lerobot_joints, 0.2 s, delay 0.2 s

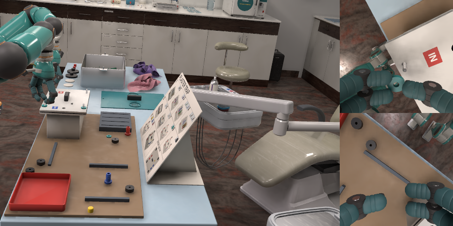R joints 140 64 -79 121 -57 90 138, 353 -90 200, 1 -1 -100, -64 77 -1, 19, tips 0 -19 130, 12 17 131, -12 17 131. L joints 136 93 -85 135 -55 89 41, 318 215 162, -8 -5 -100, 87 -49 -4, 9, tips 0 15 129, 12 -13 130, -12 -11 131. Torso joints 405. Base. Camera 571 -1431 720, 14 92 -37, 99 -11 10
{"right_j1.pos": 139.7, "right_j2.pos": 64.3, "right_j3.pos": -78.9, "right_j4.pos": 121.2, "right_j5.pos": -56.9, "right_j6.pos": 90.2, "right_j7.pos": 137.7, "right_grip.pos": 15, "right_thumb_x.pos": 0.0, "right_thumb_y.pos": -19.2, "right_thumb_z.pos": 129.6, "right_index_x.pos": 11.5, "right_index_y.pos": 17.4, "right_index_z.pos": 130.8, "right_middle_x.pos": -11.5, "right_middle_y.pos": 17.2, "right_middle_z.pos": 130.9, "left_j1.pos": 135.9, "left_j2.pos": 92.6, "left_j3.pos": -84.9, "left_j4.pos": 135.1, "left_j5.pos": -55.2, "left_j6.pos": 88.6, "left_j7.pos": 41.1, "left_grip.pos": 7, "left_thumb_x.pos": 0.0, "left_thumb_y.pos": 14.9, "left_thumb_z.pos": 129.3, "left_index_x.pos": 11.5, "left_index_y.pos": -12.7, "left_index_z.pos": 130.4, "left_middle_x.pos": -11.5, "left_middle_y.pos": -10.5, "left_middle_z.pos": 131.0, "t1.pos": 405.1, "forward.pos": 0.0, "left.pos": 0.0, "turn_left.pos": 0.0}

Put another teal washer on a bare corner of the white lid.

{"right_j1.pos": 139.7, "right_j2.pos": 64.3, "right_j3.pos": -78.9, "right_j4.pos": 121.2, "right_j5.pos": -56.9, "right_j6.pos": 90.2, "right_j7.pos": 137.7, "right_grip.pos": 16, "right_thumb_x.pos": 0.0, "right_thumb_y.pos": -19.0, "right_thumb_z.pos": 129.7, "right_index_x.pos": 11.5, "right_index_y.pos": 16.8, "right_index_z.pos": 130.7, "right_middle_x.pos": -11.5, "right_middle_y.pos": 17.0, "right_middle_z.pos": 130.9, "left_j1.pos": 133.7, "left_j2.pos": 92.8, "left_j3.pos": -85.7, "left_j4.pos": 134.9, "left_j5.pos": -58.9, "left_j6.pos": 86.9, "left_j7.pos": 39.7, "left_grip.pos": 0, "left_thumb_x.pos": 0.0, "left_thumb_y.pos": 8.6, "left_thumb_z.pos": 125.4, "left_index_x.pos": 11.5, "left_index_y.pos": -6.8, "left_index_z.pos": 127.3, "left_middle_x.pos": -11.5, "left_middle_y.pos": -4.5, "left_middle_z.pos": 127.2, "t1.pos": 405.1, "forward.pos": 0.0, "left.pos": 0.0, "turn_left.pos": 0.0}
